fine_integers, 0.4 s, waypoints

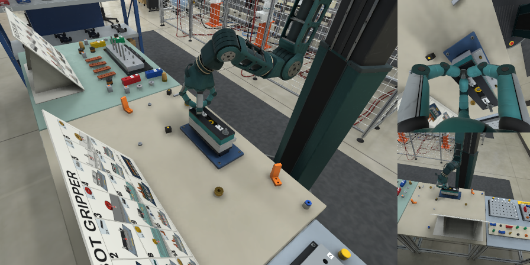R 437 63 100, 0 0 -100, -82 58 0, 16, tips 0 -16 136, 14 8 135, -14 8 135. Base. Camera 539 658 551, -13 -72 -68, -99 14 4
43727,6329,9987,-14443,27868,-11,1602,0,-1649,13569,1399,808,13528,-1409,814,13533,0,0,0

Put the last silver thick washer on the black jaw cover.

43733,6339,9833,-14437,27859,-17,144,0,-1260,13327,802,509,13129,-808,513,13135,17,-2,-5
